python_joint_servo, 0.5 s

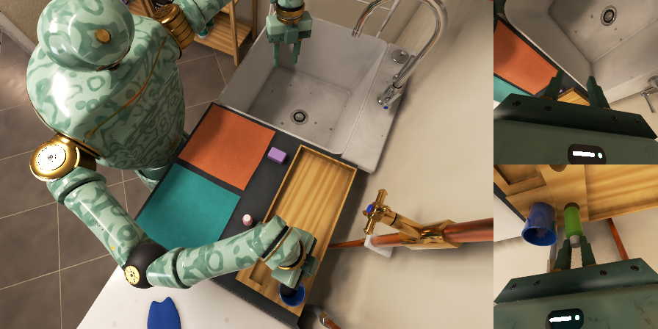R joints 96 24 -58 71 88 -112 74, 729 -194 119, 49 -3 -87, 3 100 -1, 18. L joints 124 67 -78 114 157 -129 43, 454 298 188, 10 -15 -98, 82 57 0, 45. Torso joints 202. Base. Camera 603 -226 745, -18 30 -94, 90 44 -3
right.servo_j([1.684, 0.412, -1.009, 1.235, 1.543, -1.953, 1.297])
right.gripper.move(0.018)
left.servo_j([2.158, 1.169, -1.364, 1.994, 2.732, -2.247, 0.748])
left.gripper.move(0.045)
torso.move(0.202)
base.move(0.000, 0.000, 0.000)

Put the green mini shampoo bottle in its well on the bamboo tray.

right.servo_j([1.674, 0.411, -1.011, 1.238, 1.528, -1.938, 1.292])
right.gripper.move(0.012)
left.servo_j([2.157, 1.169, -1.364, 1.993, 2.732, -2.246, 0.747])
